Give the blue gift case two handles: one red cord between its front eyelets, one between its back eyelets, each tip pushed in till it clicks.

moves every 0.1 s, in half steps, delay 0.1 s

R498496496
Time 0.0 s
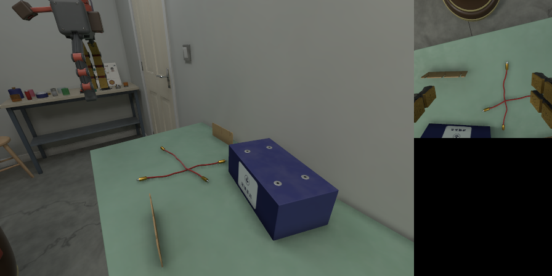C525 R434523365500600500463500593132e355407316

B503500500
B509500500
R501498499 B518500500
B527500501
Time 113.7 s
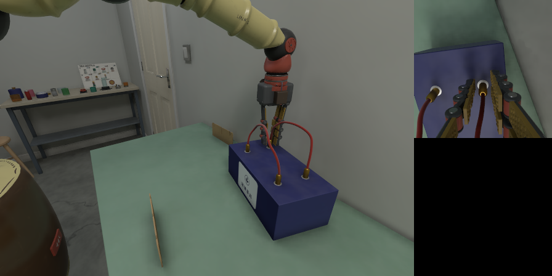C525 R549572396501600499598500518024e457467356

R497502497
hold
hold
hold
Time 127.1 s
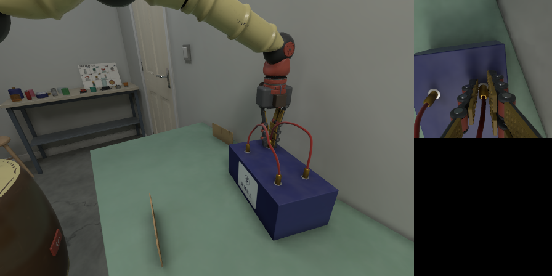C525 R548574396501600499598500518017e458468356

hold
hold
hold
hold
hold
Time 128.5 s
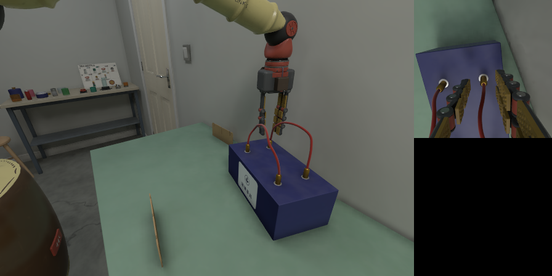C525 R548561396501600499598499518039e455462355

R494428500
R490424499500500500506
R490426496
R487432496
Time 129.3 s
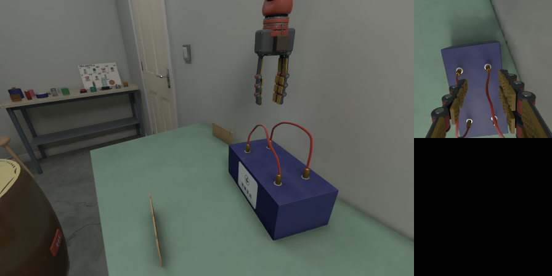C525 R544535396501600499598499518054e448449353

R458462486
R454466485501500501516
R447470481
R443472479499500501521
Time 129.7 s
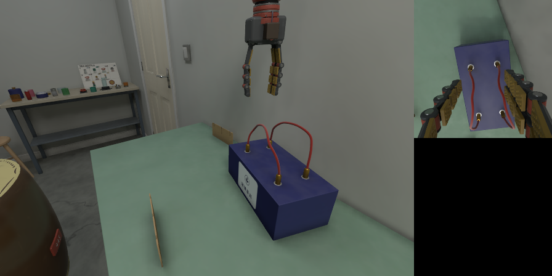C525 R535529394501600500598499518072e440439350

R434472477
R427478476500500500518
R430482476
R435486475501500501516
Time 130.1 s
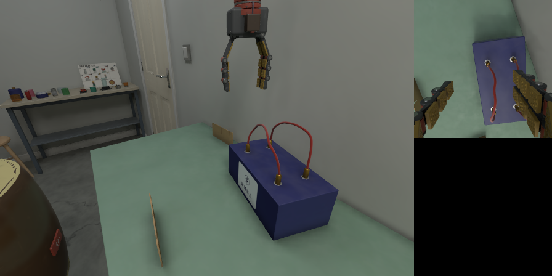C525 R523525390502600500598498518093e432430347

R445490479
R453492483499500501506
R463494487
R473494488
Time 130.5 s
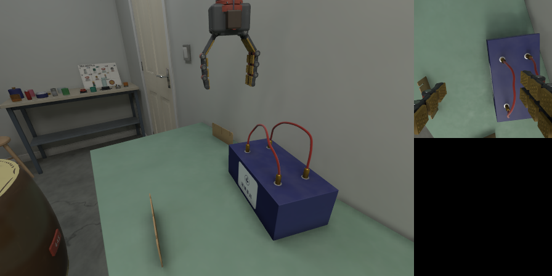C525 R513524386502600500598499518110e423422343

R484496491
hold
hold
hold
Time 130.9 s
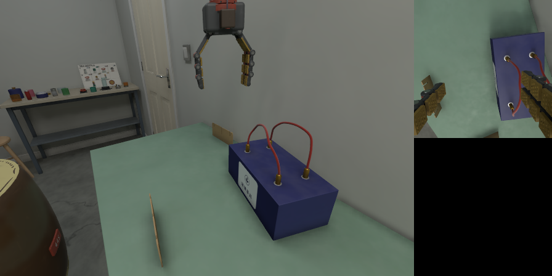C525 R510524386501600499598499518110e420420342

hold
hold
hold
hold
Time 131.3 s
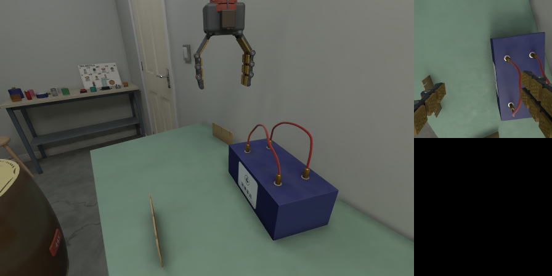C525 R510524386501600499598499518110e420420342

hold
hold
hold
hold
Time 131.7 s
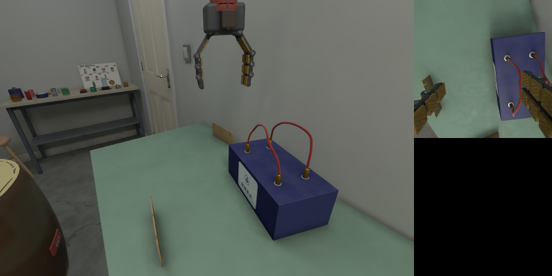C525 R510524386501600499598499518110e420420342

done
